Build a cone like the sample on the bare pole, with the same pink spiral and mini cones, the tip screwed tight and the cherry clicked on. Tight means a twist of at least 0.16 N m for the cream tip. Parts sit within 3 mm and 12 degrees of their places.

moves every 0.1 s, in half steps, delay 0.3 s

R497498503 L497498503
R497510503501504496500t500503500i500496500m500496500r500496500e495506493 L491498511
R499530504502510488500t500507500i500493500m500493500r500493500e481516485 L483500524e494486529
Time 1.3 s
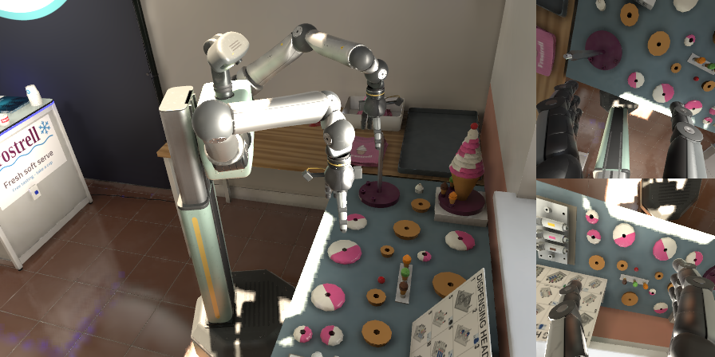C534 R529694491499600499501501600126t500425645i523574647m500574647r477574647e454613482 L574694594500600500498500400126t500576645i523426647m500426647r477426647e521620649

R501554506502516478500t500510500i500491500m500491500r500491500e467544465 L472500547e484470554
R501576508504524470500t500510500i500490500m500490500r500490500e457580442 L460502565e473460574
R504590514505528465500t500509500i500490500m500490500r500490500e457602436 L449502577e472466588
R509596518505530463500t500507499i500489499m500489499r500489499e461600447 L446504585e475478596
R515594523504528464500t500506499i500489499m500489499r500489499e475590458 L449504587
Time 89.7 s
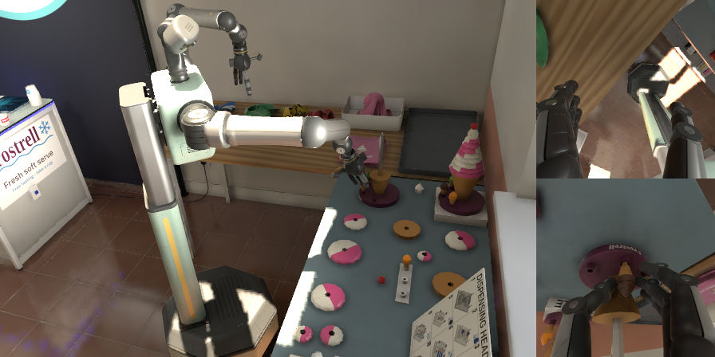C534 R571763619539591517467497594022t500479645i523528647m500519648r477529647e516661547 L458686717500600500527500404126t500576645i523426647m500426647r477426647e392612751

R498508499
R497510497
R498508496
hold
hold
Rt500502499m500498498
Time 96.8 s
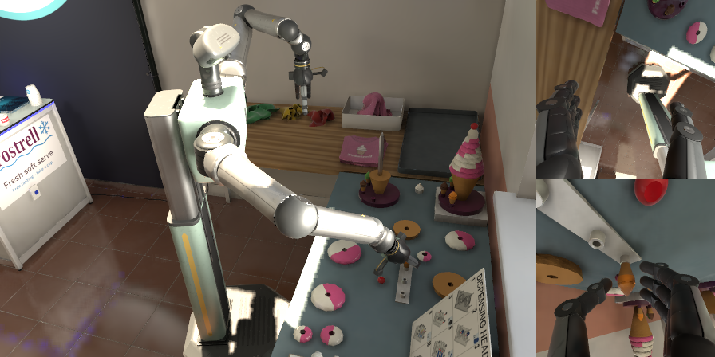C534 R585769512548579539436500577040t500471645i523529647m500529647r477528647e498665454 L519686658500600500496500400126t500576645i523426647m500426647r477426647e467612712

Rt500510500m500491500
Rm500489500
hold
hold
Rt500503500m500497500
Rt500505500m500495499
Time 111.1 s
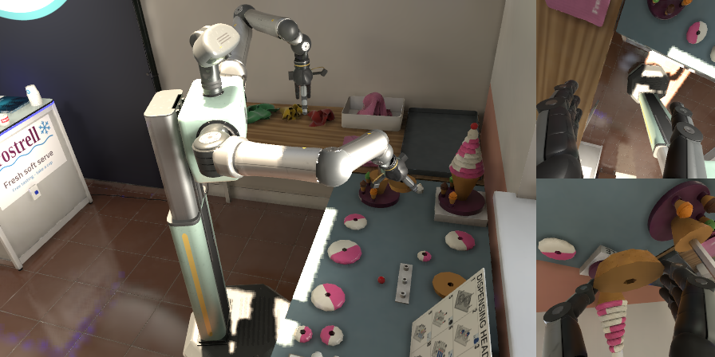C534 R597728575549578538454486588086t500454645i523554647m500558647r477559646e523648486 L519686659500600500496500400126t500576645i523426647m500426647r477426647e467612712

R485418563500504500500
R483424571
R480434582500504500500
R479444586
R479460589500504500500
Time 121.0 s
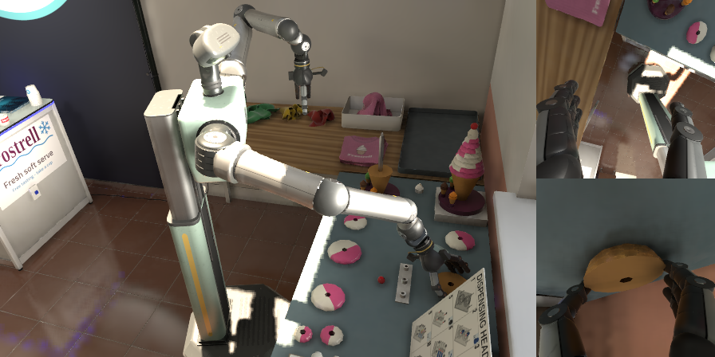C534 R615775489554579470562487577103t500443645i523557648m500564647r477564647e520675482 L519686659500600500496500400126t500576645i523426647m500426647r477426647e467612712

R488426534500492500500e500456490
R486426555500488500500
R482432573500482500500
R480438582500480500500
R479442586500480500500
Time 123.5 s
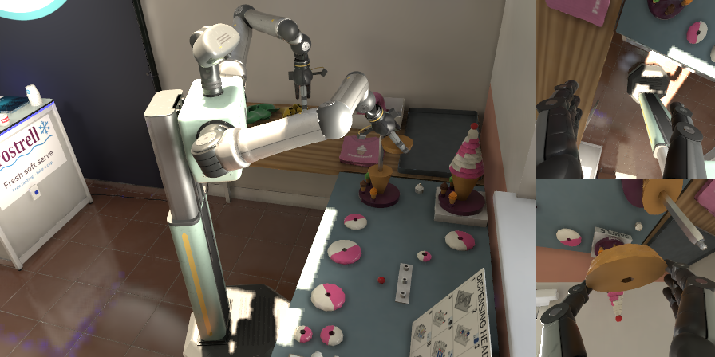C534 R595700592558579519484488598102t500444645i523558647m500564647r477564647e526632509 L519686659500600500496500400126t500576645i523426647m500426647r477426647e467612712

R481480567501486498500
R487488544501490498500
R494492521
hold
hold
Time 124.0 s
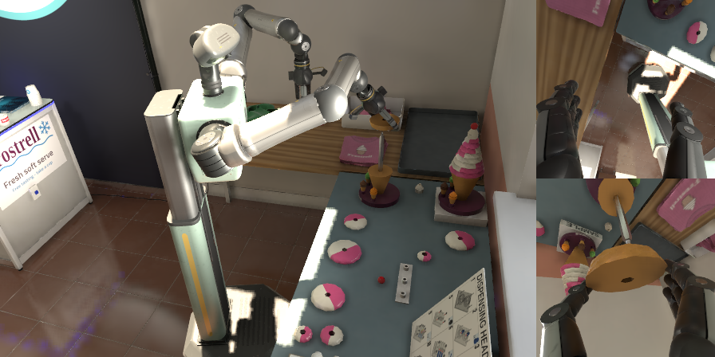C534 R590691617554579530466487593102t500444645i523558647m500564647r477564647e526628525 L519687659500600500496500400126t500576645i523426647m500426647r477426647e467612712

hold
hold
R497518497
R498536496
R499546494
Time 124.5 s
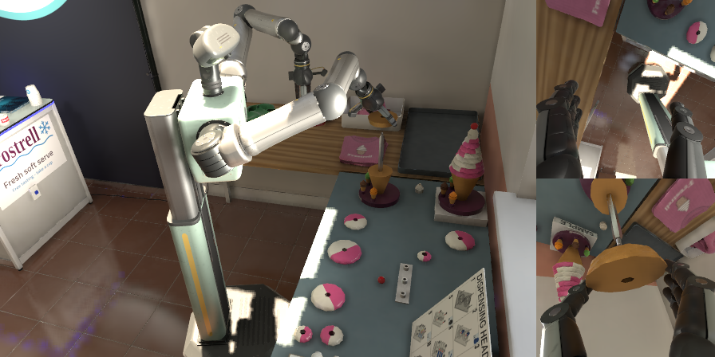C534 R590691619553579532464487592102t500444645i523558647m500564647r477564647e526628527 L519686659500600500496500400126t500576645i523426647m500426647r477426647e467612712

R499544494
R498540496e506518502
R497534497
R497532497
R497532497
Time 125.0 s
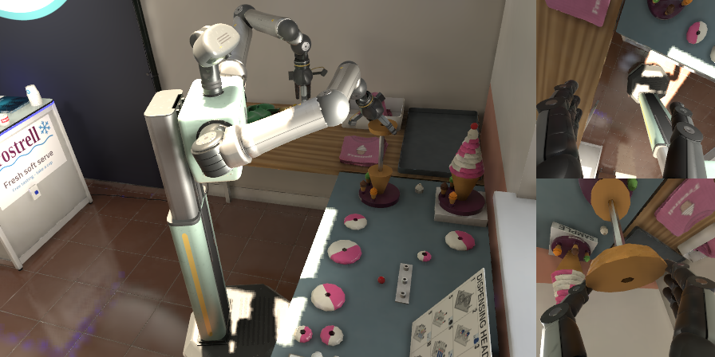C534 R590701619553579532464487592102t500444645i523558647m500564647r477564647e528634526 L519686659500600500496500400126t500576645i523426647m500426647r477426647e467612712

R498536496
R500544497
R500566497
R500584497500500500500
R501594498e507552514
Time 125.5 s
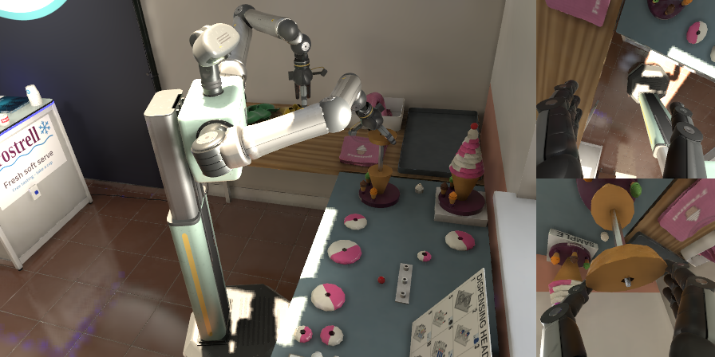C534 R590710619553579532464487592102t500444645i523558647m500564647r477564647e529638526 L519686659500600499496499400126t500576645i523426647m500426647r477426647e467612712

R501594498e506552515
R500580497e504546511
R501562498
R501542498
R500528497
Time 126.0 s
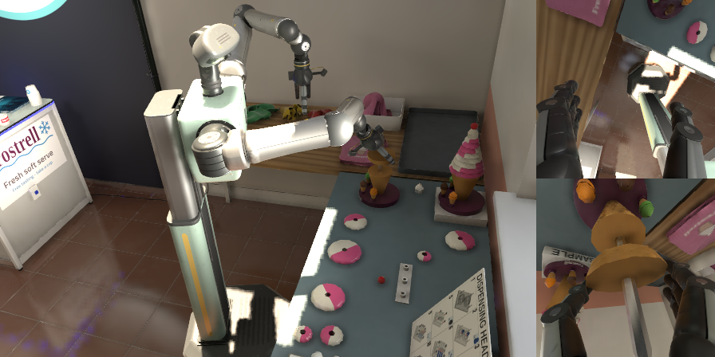C534 R589736619553579531464487592101t500445645i523559647m500564647r477564647e531653528 L519686659500600500496500400126t500576645i523426647m500426647r477426647e467612712

R501510498
R501502498
hold
hold
Rt500499500i500490501
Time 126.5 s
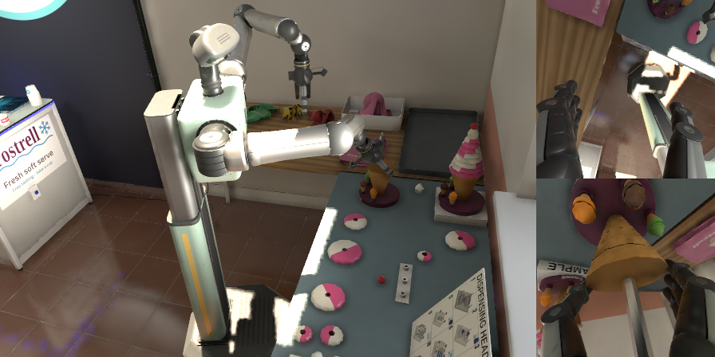C534 R589745619553579532464487592101t500445645i523559647m500564647r477564647e531658529 L519686659500600500496500400126t500576645i523426647m500426647r477426647e467612712

R500496500t500499500i500500501
Ri500501500m500501500r500501500
hold
R498494499t500500501i500501500m500502500r500502500
R495490496t500499500m500502500r500502500
R482484488t500495500i500504500m500505500r500505500
R467480478t500489501i500508500m500507500r500507500
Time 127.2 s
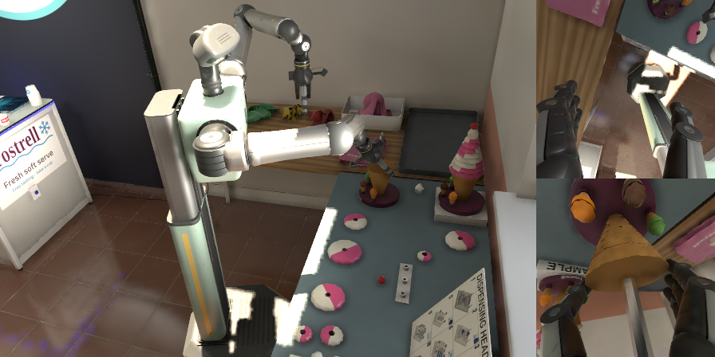C534 R590745619553579532464487592104t500443645i523561647m500565647r477565647e531658529 L519687659500600499496499400126t500576645i523426647m500426647r477426647e467612712

R453472466500498500500t500483500i500511500m500506500r500506500
R444470454498496499500t500488500i500507500
R444482439497492500500t500493499m500501500e496476435
R446498427497486500500e494478425
R448510418497484500500
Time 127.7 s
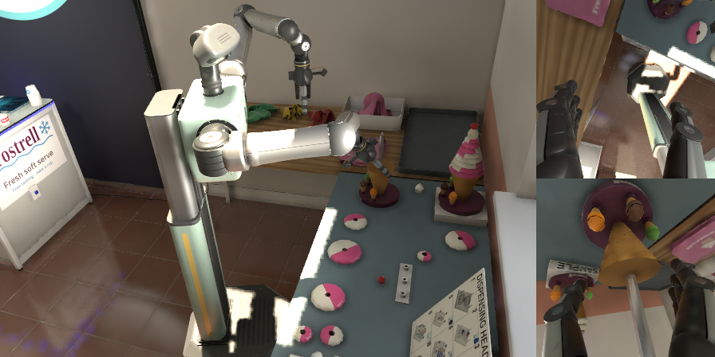C534 R580739612553579532462488592126t500428646i523573647m500574647r477574646e531653519 L519686659500600499496499400126t500576645i523426647m500426647r477426647e467612712

R450520413494482501500m500499500
R453528409494480501500r500499500
R454530408496478499500e471506403
R454532408496478499500
R456532409494478501500
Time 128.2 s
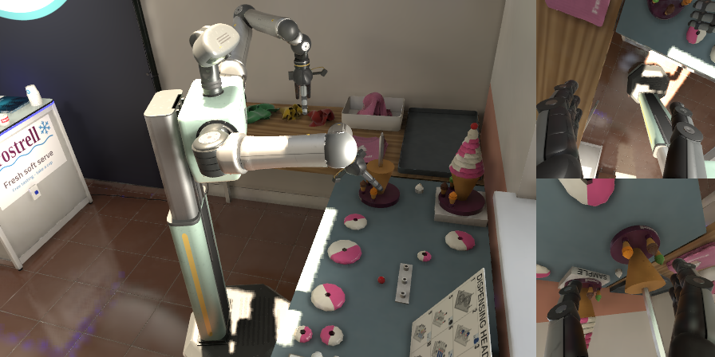C534 R566742591547580537449491585126t500425645i523573647m500573647r477574646e527651495 L519686659500600499496499400126t500576645i523426647m500426647r477426647e467612712

R454532408494478501500
R454532408497478500500e443512409
R454532408497478500500e437516412
R456532409496478499500e426530414
R455534406494478501500e419532418
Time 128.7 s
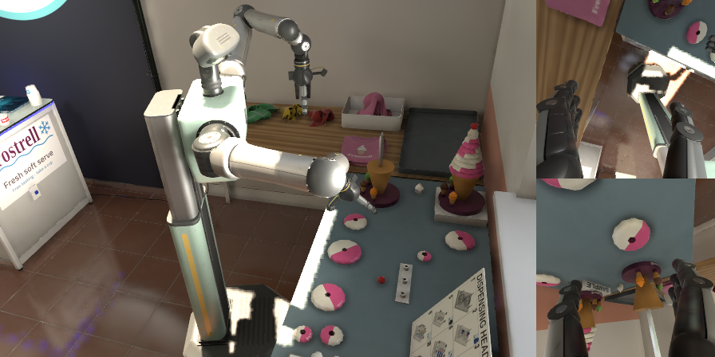C534 R552752566539582542432495573126t500425645i523573647m500573647r477573646e513654469 L519686659500600499496499400126t500576645i523426647m500426647r477426647e467612712

R455532406494478501500e412534425
R457530413496480499500
R459530417496482499500
R468520438496484499500
R479514459497490500500e458514479
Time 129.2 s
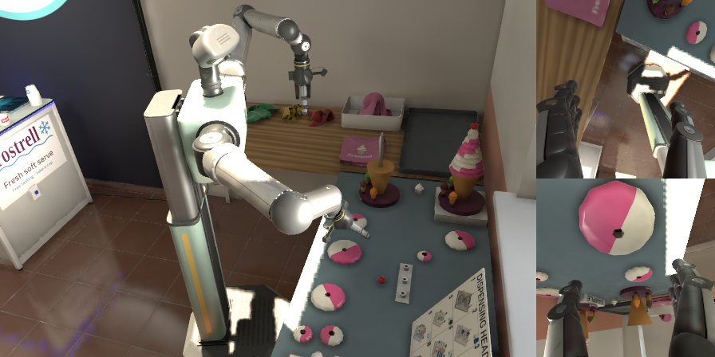C534 R540761541530584546418498558126t500425645i523573647m500573647r477573646e490662448 L519686658500600500496500400126t500576645i523426647m500426647r477426647e467612712

R491508480
hold
R499498502
hold
hold
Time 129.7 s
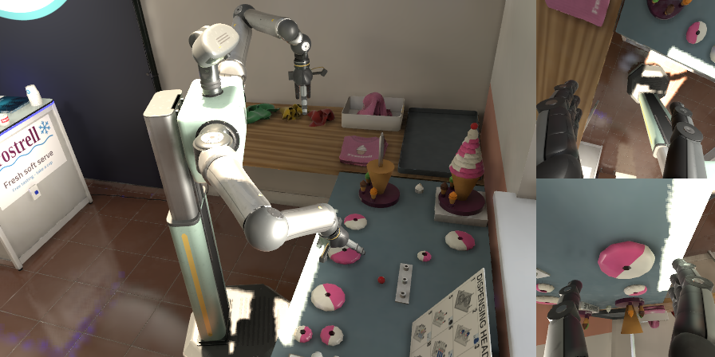C534 R535764531526585546414499551126t500425645i523573647m500573647r477573646e480664443 L519686658500600500496500400126t500576645i523426647m500426647r477426647e467612712

hold
hold
hold
R499500502
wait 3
Ri500502499r500502500
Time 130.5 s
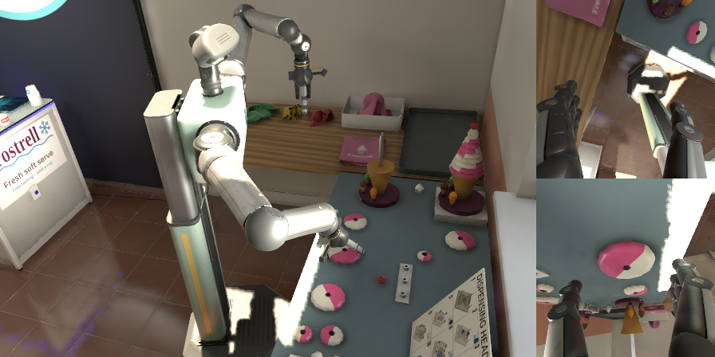C534 R535764531526585546414498551126t500425645i523573647m500573647r477573646e480664443 L519686658500600500496500400126t500576645i523426647m500426647r477426647e467612712

Ri500509496r500509496
Ri500514493m500501500r500515493
Rt500499500i500519489r500519489
Ri500518489r500520488
Ri500516489r500516489
Ri500510492r500509493
hold
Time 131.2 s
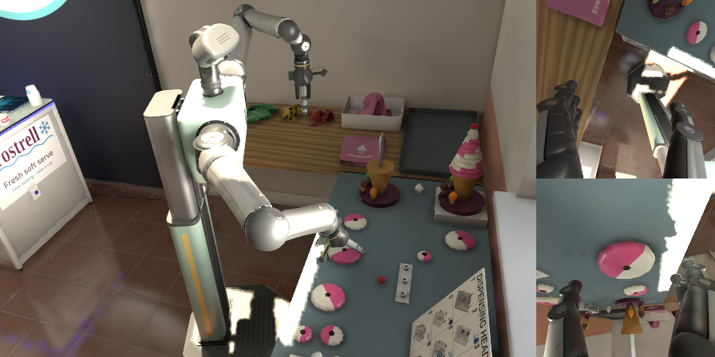C534 R535764531526585546414498551126t500425645i523589639m500574647r477590638e480664443 L519686658500600500496500400126t500576645i523426647m500426647r477426647e467612712

hold
R501510506i500503497
R504524511
R506536518
R508542522
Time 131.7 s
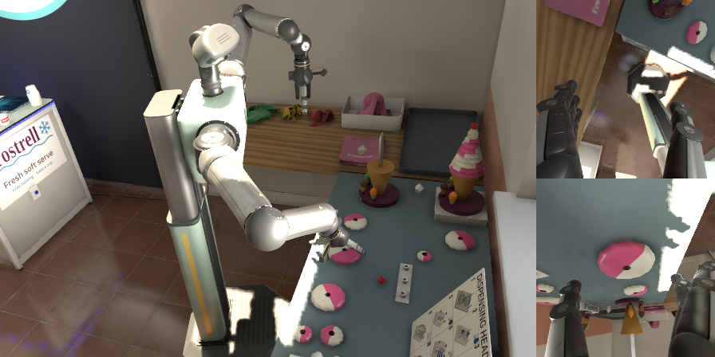C534 R535764531526585546414498551126t500424645i523600632m500574647r477602630e480664443 L519686658500600500496500400126t500576645i523426647m500426647r477426647e467612712

R508544522
R509540520
R507532516
R504520511
R501508506
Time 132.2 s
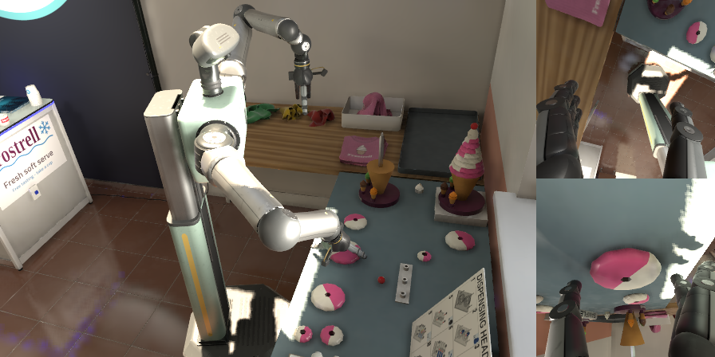C534 R537776536526585546414498551126t500424645i523600631m500574647r477602629e490671449 L519686658500600500496500400126t500576645i523426647m500426647r477426647e467612712

hold
Rt500502501
Rt500503501
Rt500504501i500502498m500498500
Rt500507501m500494500
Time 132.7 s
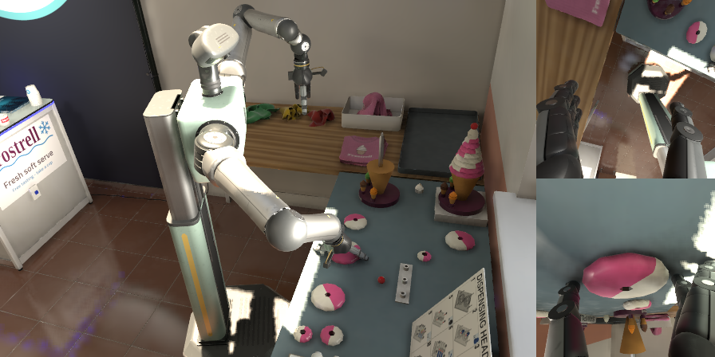C534 R538779539527585546414499551126t500423644i523600631m500575647r477602629e491673450 L518686658500600500496500400126t500576645i523426647m500426647r477426647e467612712

R497504500t500510501m500490500
Rt500514501m500487501
R496504499t500515501m500487501
Rm500492501
Rt500506501m500498501
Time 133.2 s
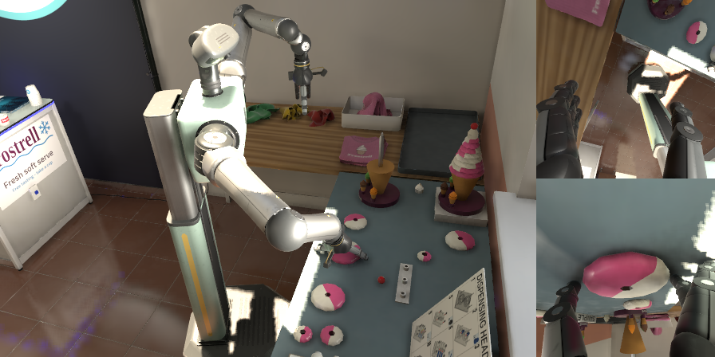C534 R539779539527585546414500552125t500427644i523600632m500569646r477602629e491673450 L519686659500600500496500400126t500576645i523426647m500426647r477426647e467612712

R495504496500498503500t500501502m500495502
R494502498t500504503i500502498m500489502r500498502
Rt500508503i500499501m500484502r500494505
Rt500510503i500495504m500484502
Rt500512503i500494505m500485502r500494505
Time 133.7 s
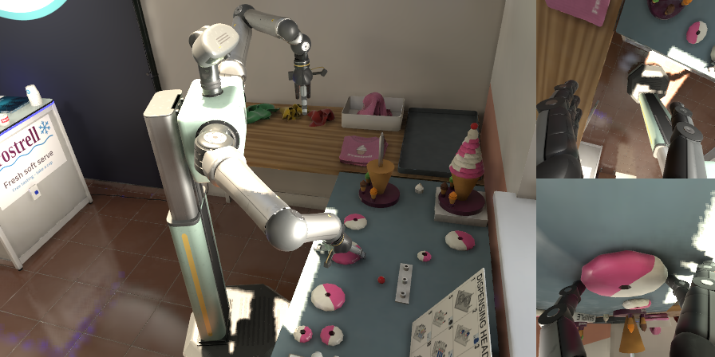C534 R538778539527584546414499551115t500432644i523599632m500564646r477602629e491672450 L519686659500600500496500400126t500576645i523426647m500426647r477426647e467612712

Ri500493505m500485502r500494505
R498500496t500511502r500493505
R498482496
R500458500i500493504r500495503e496474492
R503434513500502500500i500494504r500494503e503466497
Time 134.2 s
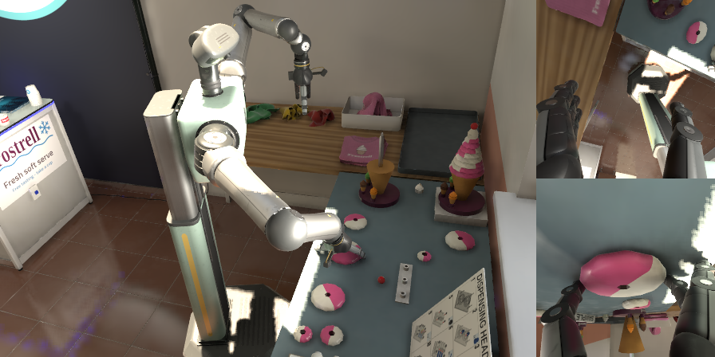C534 R538778539526585546414499551112t500432645i523595636m500561647r477594636e491672450 L519686659500600500496500400126t500576645i523426647m500426647r477426647e467612712

R507422526500504500500i500494504r500494504e510466503
R515418541500506500500i500494504r500494503e525464513
R521420556500508500500i500497502r500495503
R525422564499510502500m500484501r500498501
R528424570499510502500i500501499m500484502r500498501
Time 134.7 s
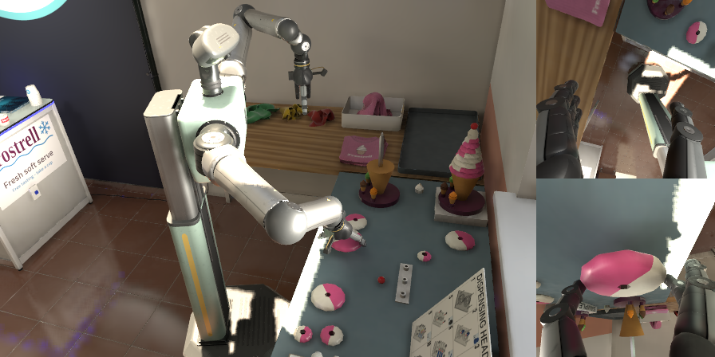C534 R541761544528585546415499553112t500432645i523585642m500562647r477584643e493664450 L518686658500600500496500400126t500576645i523426647m500426647r477426647e467612712

R528422573500510500500
R527422571500510500500
R525422570500510500500t500511503i500498501r500499500e555450568
R527422571500512500500e550442572
R528424570500512500500i500497501r500498500
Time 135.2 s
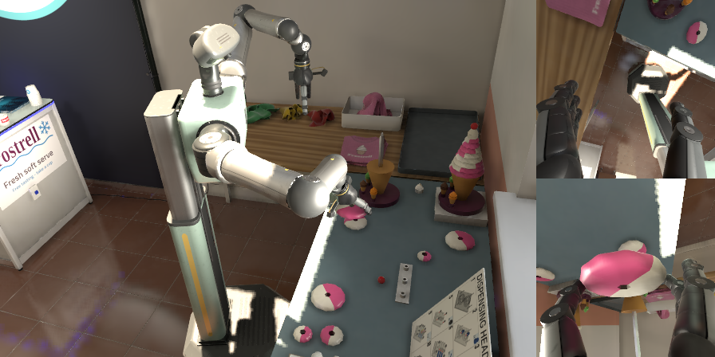C534 R548743561531585543420498560112t500432645i523584643m500562647r477581644e505656460 L519686659500600500496500400126t500576645i523426647m500426647r477426647e467612712

R527422568500510500500
R527422568500510500500i500498501r500498501
R528424570500510500500i500497501
R530426571500510500500
R534428572500512497500
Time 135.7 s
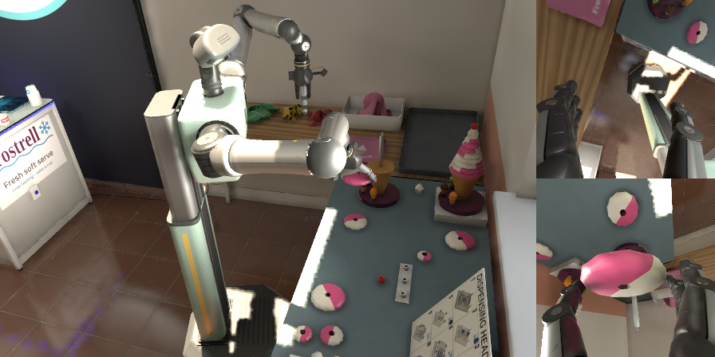C534 R557722580535585539427498568112t500432645i523581644m500562647r477578645e518642479 L519686659500600500496500400126t500576645i523426647m500426647r477426647e467612712

R540432571501512498500e513458585
R545440571500512500500e508464584
R553446572500512500500e506472590
R558454571501510498500
R564462568501510498500
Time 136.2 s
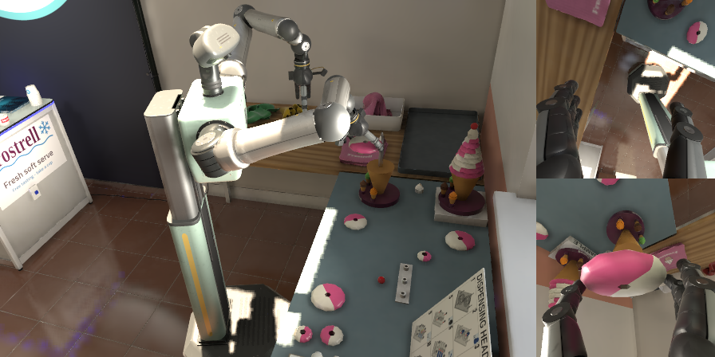C534 R570701602540585535436499577112t500432645i523578645m500562647r477577645e525628506 L519686659500600500496500400126t500576645i523426647m500426647r477426647e467612712

R564472560501510498500
R551484545501508498500
R536492529501506498500
R517496511
hold
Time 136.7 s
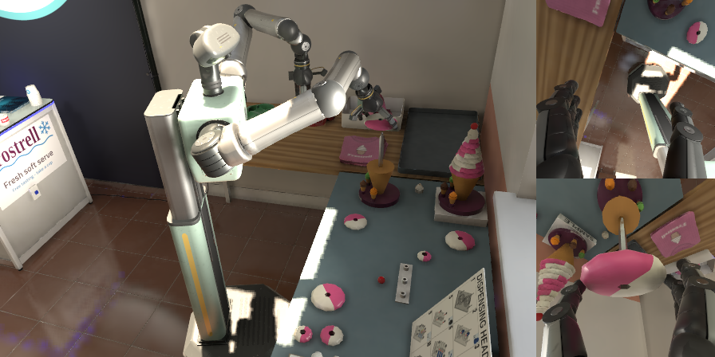C534 R588693620543585531443499582112t500432645i523578645m500562647r477577645e525626530 L519687659500600500496500400126t500576645i523426647m500426647r477426647e467612712

hold
hold
hold
R498498499
hold
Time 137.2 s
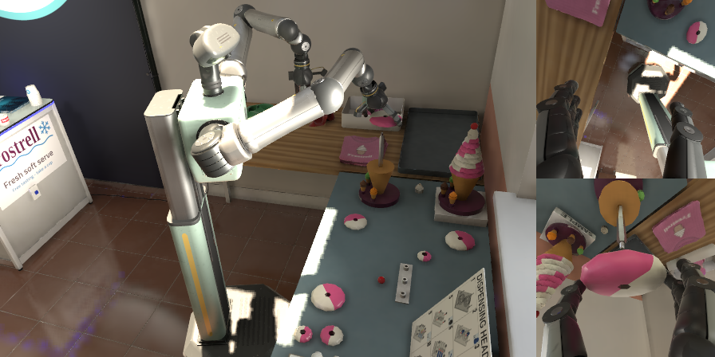C534 R590693621544585531444499583112t500432645i523578645m500562647r477577645e525626533 L519686659500600500496500400126t500576645i523426647m500426647r477426647e467612712

hold
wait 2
R497496495
hold
hold
R495498496
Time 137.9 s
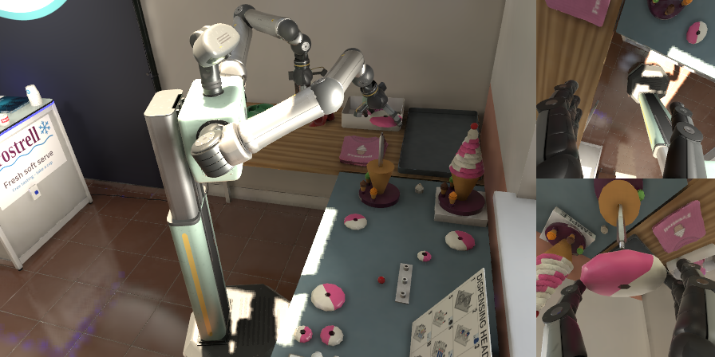C534 R590693621544585531444499583112t500432645i523578645m500562647r477577645e525626533 L519686659500600500496500400126t500576645i523426647m500426647r477426647e467612712

hold
hold
R492514494
R489532491
R488542490
R488544493
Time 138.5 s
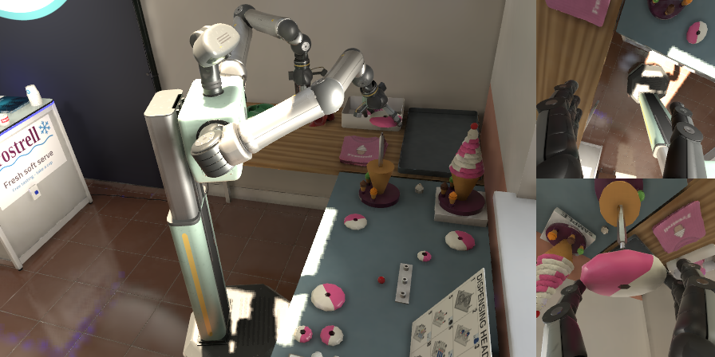C534 R590693621544585531444499583112t500432645i523578645m500562647r477577645e525627532 L519686659500600500496500400126t500576645i523426647m500426647r477426647e467612712

R491540495
R495532496e505514504
R495530496
R496530499500498500500
R498532496
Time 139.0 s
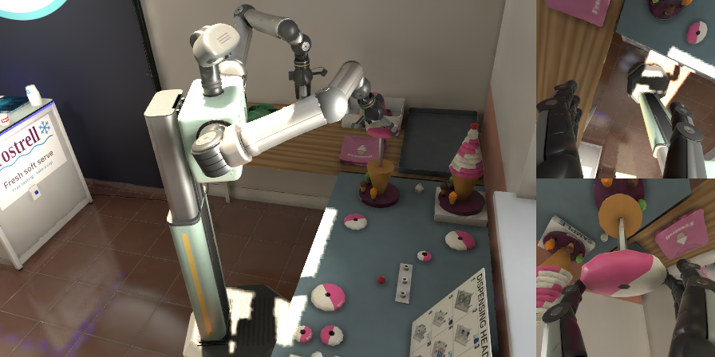C534 R588705619544585531444499583112t500432645i523578645m500562647r477577645e527632529 L519686659500600500496500400126t500576645i523426647m500426647r477426647e467612712

R500536497
R498554496t500509502m500483502
R500570497
R500584497
R500588497e507548511
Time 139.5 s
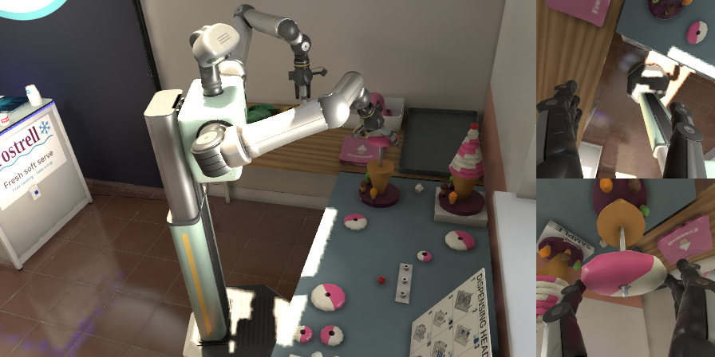C534 R587715619543585531443499582112t500433645i523578645m500562647r477577645e529639529 L519686659500600500496500400126t500576645i523426647m500426647r477426647e467612712

R500576497
R500554497
R500536497
R500526497
R500512497
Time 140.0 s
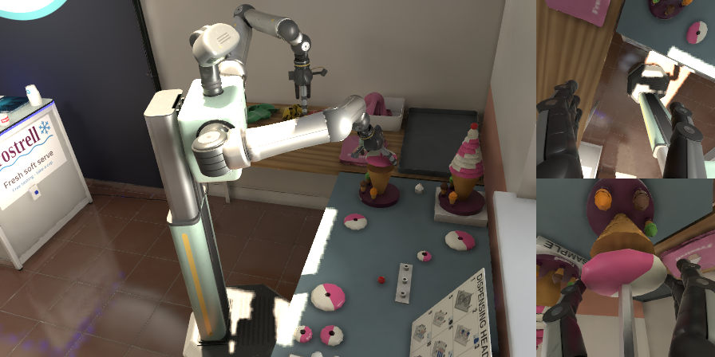C534 R587737619543585531443499582112t500433645i523578645m500562647r477577645e531650531 L519686659500600500496500400126t500576645i523426647m500426647r477426647e467612712

hold
hold
Rt500504501m500491502
R500496497t500499500m500500501
Rm500501500
Rt500499500
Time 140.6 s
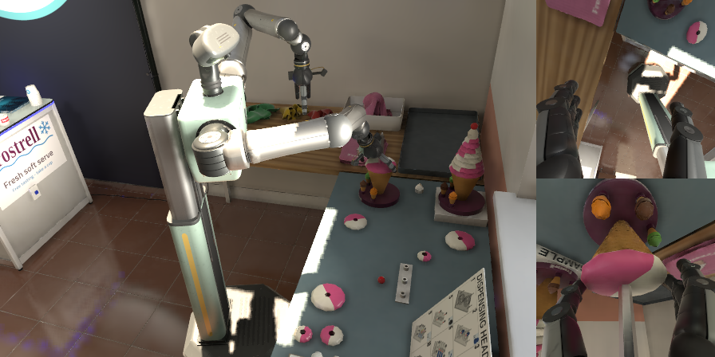C534 R587742619543585531443499582113t500433645i523578645m500563647r477577645e531653531 L519686659500600500496500400126t500576645i523426647m500426647r477426647e467612712

R498494496t500499500m500499500
R495492496t500498500m500501500
R485488490t500496500m500503500
R472484480t500498500
R463478467500498500500i500512494m500505500r500512494
R457476457500494500500i500517491m500503500r500514492
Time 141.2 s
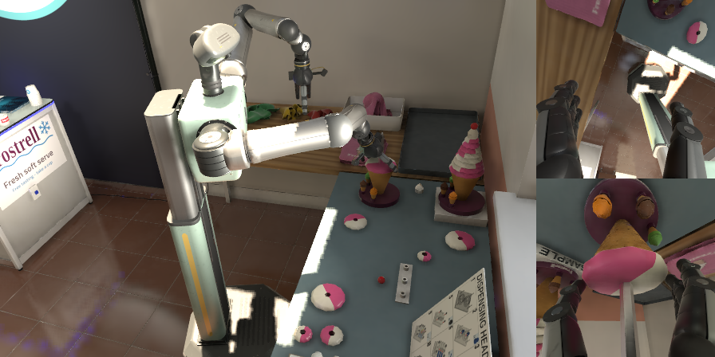C534 R587741619543585531443499582117t500430645i523578645m500565646r477577645e531652530 L519687659500600500496500400126t500576645i523426647m500426647r477426647e467612712

R466498444500488500500i500516490r500517489e500488438
R479526434500480500500i500511492r500513491e497504425
R495546431500474500500t500499500i500508493r500510493e496518427
R505558434500470500500i500509492r500507495
R510562441500470500500i500508493r500504496
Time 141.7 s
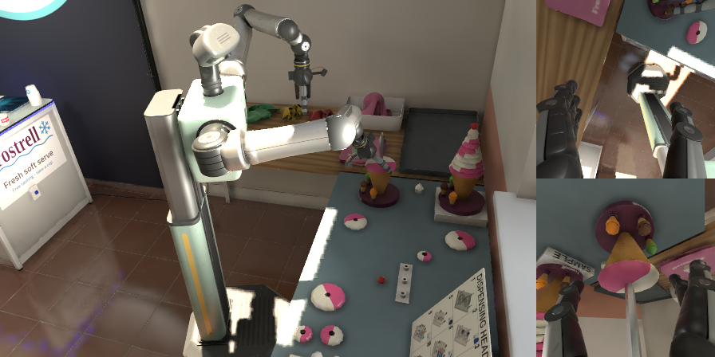C534 R578738610542585533440499580124t500429645i523594636m500571646r477590638e531648518 L518686659500600499496499400126t500576645i523426647m500426647r477426647e467612712

R512558448500474500500
R510546459502480501500r500501499
R506528474502488501500r500502498
R501512486500494500500
Rr500504496
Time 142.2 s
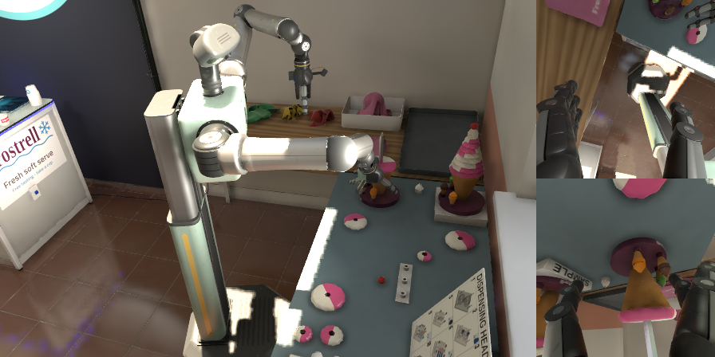C534 R579753593532585542421499561125t500428645i523600631m500571646r477600631e529655502 L519686659500600500496499400126t500576645i523426647m500426647r477426647e467612712

Rr500504496
Rr500503498
hold
Rr500503497
R498498499
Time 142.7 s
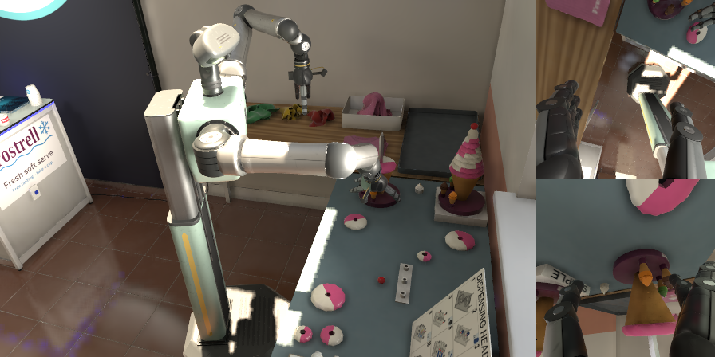C534 R580757590529585544417498556125t500428645i523601631m500571646r477599632e528658499 L519687659500600499496499400126t500576645i523426647m500426647r477426647e467612712

hold
hold
R498498499 B499498500
B497494502
B494489504
B491482506
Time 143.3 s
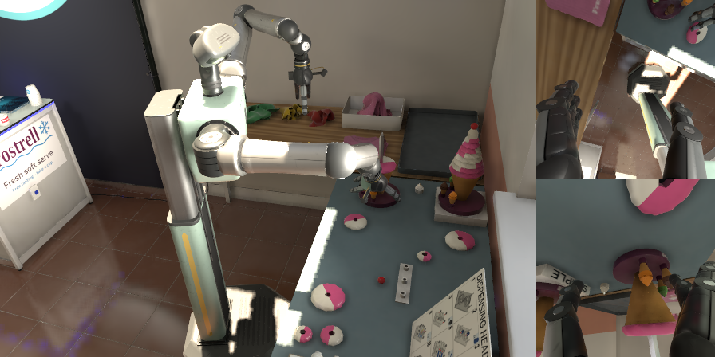C534 R580757590529585544418498557125t500428645i523601631m500571646r477603629e528658499 L519687659500600500496500400126t500576645i523426647m500426647r477426647e467612712

R497496495501500498500 B487475507
B484470509
B481465511
B479460513
B476456515
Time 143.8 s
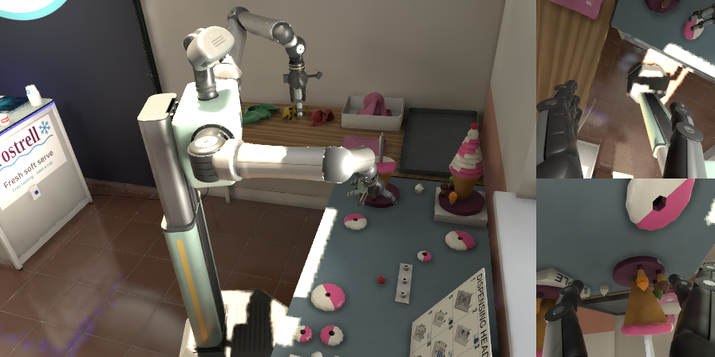C534 R574757582528585545416499555125t500428645i523601631m500571646r477603629e524658490 L511686650500600499498499400126t500576645i523426647m500426647r477426647e457612701

B474452516
R497498497 B473448517
B471443518
B469441518
B468439519
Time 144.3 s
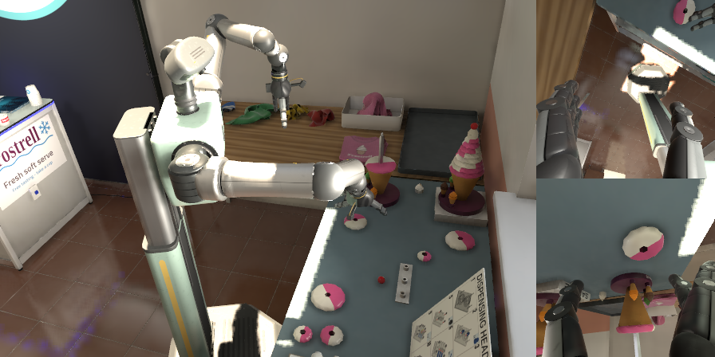C534 R561757568526585546413499550125t500428645i523601631m500571646r477603629e517658476 L494687632500600499503499400126t500576645i523426647m500426647r477426647e441612684

B467438520
B467438520
B467437521
B468437521
B468437520
